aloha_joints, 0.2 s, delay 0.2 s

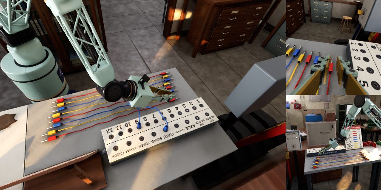R joints 58 44 113 106 50 -153, 698 -603 77, 86 1 -51, 1 -100 0, 19. Torso joints 15. Base. Camera 361 -997 700, 27 56 -79, 93 -38 5
[1.014, 0.762, 1.965, 1.846, 0.869, -2.671, 0.11, 0.015, 0.000, 0.000, 0.000]

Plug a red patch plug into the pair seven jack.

[0.991, 0.799, 1.956, 1.904, 0.874, -2.718, 0.11, 0.015, 0.000, 0.000, 0.000]
